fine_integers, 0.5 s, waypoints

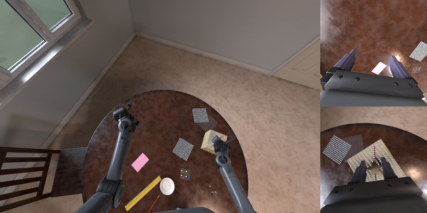R 308 -458 151, 33 -42 -84, -78 -62 0, 44. L 468 165 252, 3 -8 -100, -40 -91 6, 94. Base. Camera 219 -6 1066, 40 -4 -91, -10 -100 0
30828,-45766,15059,25239,-12173,7358,4402,46759,16520,25199,30048,-6260,734,9400,0,0,0

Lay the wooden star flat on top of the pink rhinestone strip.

30753,-45766,14961,25240,-12175,7329,5999,46741,16537,25195,30050,-6261,732,9400,-13,2,0
